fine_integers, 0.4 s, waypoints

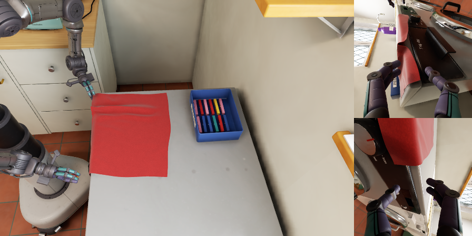R 385 44 2, 80 47 -37, 32 18 93, 40, tips 0 -26 96, 8 25 97, -8 25 97. L 158 304 -3, 91 -33 -26, -24 9 -97, 36, tips 0 24 96, 8 -23 97, -8 -23 97. Camera 786 -18 776, -32 48 -81, 78 62 6
38472,4410,155,11136,19191,13071,3966,0,-2582,9621,760,2514,9687,-760,2514,9687,15800,30372,-324,-11802,16845,-12907,3614,0,2402,9590,760,-2349,9672,-760,-2334,9686

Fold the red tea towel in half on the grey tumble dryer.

39608,6744,3387,12147,20995,11152,4040,0,-2650,9657,760,2542,9690,-760,2542,9690,16700,31249,1,-11810,16836,-12900,2620,0,1894,9576,760,-1852,9657,-760,-1837,9671
